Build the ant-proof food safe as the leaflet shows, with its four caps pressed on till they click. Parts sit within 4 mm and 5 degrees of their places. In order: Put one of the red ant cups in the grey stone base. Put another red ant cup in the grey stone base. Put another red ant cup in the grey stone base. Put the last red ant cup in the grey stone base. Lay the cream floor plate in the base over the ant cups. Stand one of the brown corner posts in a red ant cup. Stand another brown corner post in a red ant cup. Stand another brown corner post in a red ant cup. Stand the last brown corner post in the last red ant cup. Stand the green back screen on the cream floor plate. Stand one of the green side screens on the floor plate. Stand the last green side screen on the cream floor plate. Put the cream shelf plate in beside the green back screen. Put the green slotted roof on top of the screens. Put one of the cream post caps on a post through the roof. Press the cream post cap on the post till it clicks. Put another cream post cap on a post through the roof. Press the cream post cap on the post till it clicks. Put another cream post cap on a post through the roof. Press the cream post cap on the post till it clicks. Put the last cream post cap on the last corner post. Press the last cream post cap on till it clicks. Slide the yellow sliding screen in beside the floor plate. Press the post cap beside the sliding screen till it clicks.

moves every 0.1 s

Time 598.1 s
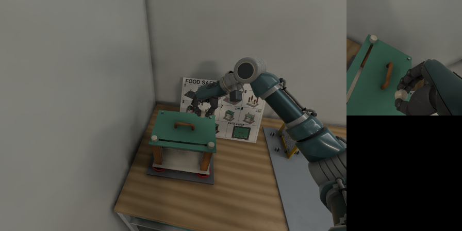C545 R523609361499600502407499538013t515531624i523559625m506561625r490543556l478542551e591590289 E497544

R468501515501491500500
R468501514502492500500
R468501515502492500500
R467500515501492501500
R467499516501491501500
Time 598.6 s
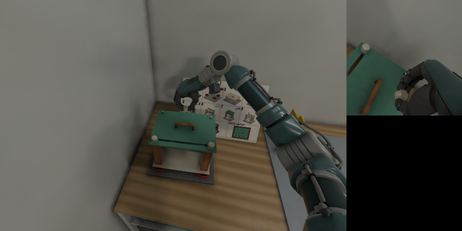C545 R509609368498600503403498525013t515531624i523559625m506561625r490543556l478542551e576589300 E497544

R466499516502491500500
R466500515502492500500
R467500515501492500500
R468501514501492500500
R471502512501492500500
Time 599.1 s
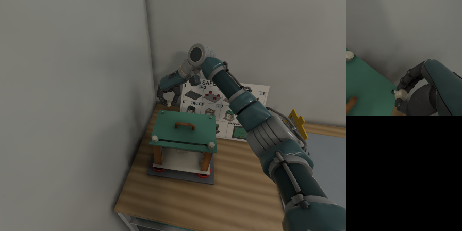C545 R491610378498600504400497508013t515531624i523559625m506561625r490543556l478542551e558585309 E497544

R476501510502493500500
R483501506
R490504502501498500500
R495507500
R498509500
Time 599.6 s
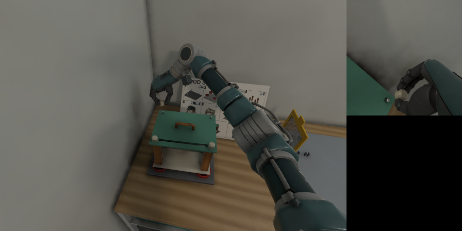C545 R486612381497600505400497502013t515531624i523559625m506561625r490543556l478542551e550583312 E497544

R499510499
R500511499
R500511498e500502500
R499511498
R498509498
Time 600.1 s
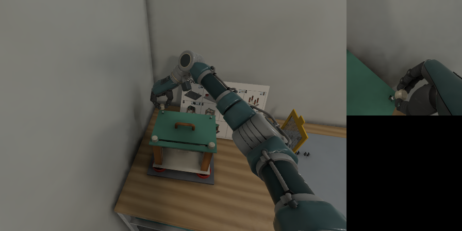C545 R486618381497600505400497503013t515531624i523559625m506561625r490543556l478542551e550585311 E497544

R498507499
R499504500
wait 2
R499499498
hold
R499499498
hold
R500500497
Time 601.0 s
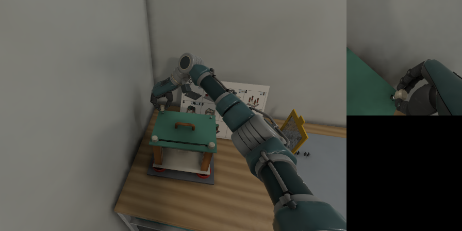C545 R486620381497600505400497503013t515531624i523559625m506561625r490543556l478542551e550586311 E497544

R500501496500500499500
hold
R499501497499499499500
R499502497
R498502498500500499500
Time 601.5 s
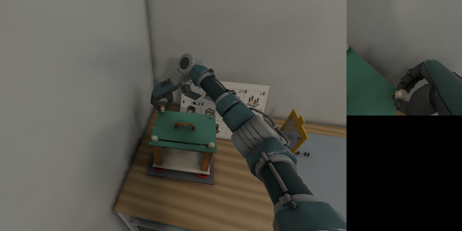C545 R486620380498600504400498502013t515531624i523559625m506561625r490543556l478542551e550586311 E497544

R499502498
R499501499
R499501499
hold
hold
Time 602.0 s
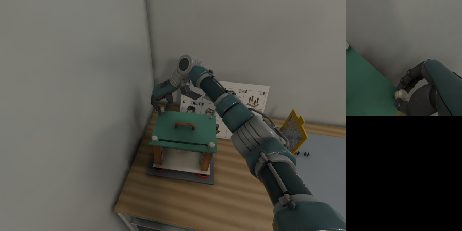C545 R486621380499600504400499502013t515531624i523559625m506561625r490543556l478542551e549586311 E497544

R499500498
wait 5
R500499498
hold
hold
R499500498
hold
hold
R499500499
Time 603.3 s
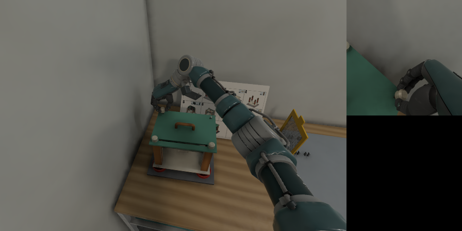C545 R486622380499600504400499502013t515531624i523559625m506561625r490543556l478542551e550586310 E497544

R499501499
R499502499
R499503499
R500503498
R500503498
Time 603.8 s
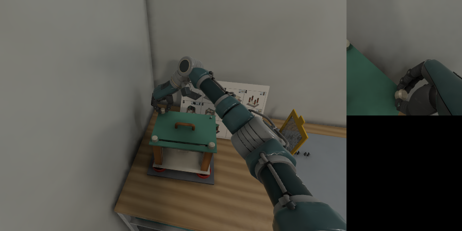C545 R486623380499600504400499502013t515531624i523559625m506561625r490543556l478542551e550587310 E497544

R500503498
R499503498
R499502498
R499501498
hold
hold
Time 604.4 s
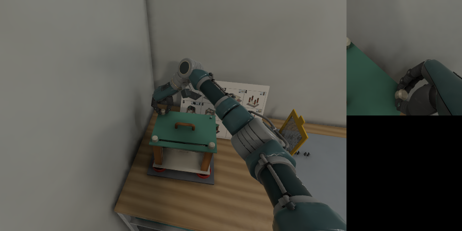C545 R486624380499600504400499502013t515531624i523559625m506561625r490543556l478542551e550588310 E497544

hold
Rt500504499i500499500m500496499
Rt501500500i500499500m500499500
Rt500499500i500501500m500501500
Rt500498500i500502500m500502500
Rt500498500i500503500m500502500
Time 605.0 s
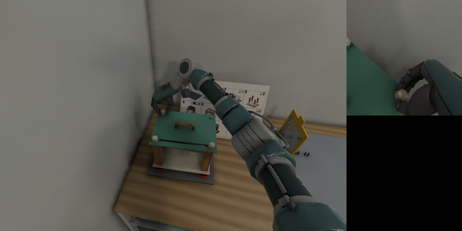C545 R486624380499600504400499502017t515529624i523560625m506563626r490543556l478542551e550588310 E497544

Rt500497500i500503500m500503500
Rt500496500i500507500m500506499r500498503l501498502
Rr500499503l501497503
Ri500505500r500498506l501499505
Rm500501500l500500503
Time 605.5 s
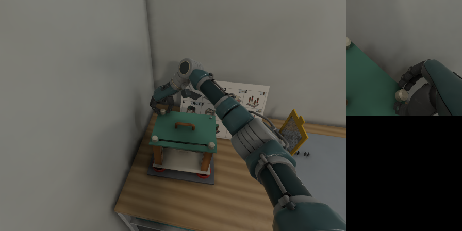C545 R486624380499600504400499502028t515525624i523567625m506569625r490542560l479539554e550588310 E497544

R499498498r500500504l500500502
R499496498r500500502l500500502
R499493499r500500502
R498491499498500500500r500500502l500500502
R498489499497500499500r500500502l500500502
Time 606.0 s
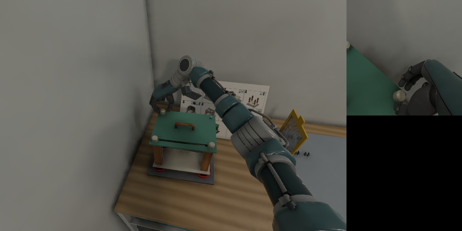C545 R486622380499600503400499502029t515525624i523568625m506569625r490541565l478539558e549586311 E497544

R498487500497500499500r500499501
R498489499
R499493499
hold
hold
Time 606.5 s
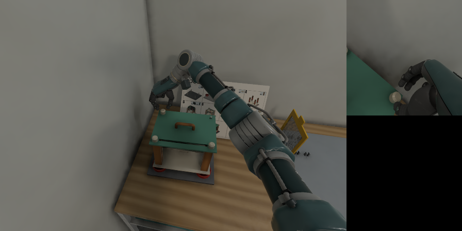C545 R486618380500600501400500502029t515525624i523568625m506569625r490540566l478539559e548583312 E497544

Rt500502500i500499500m500498500
Rt500505500i500496500m500496500
Rm500495500
Rt500504500i500496500m500495500
Rt500504500i500496500m500495500
Ri500496500m500495500
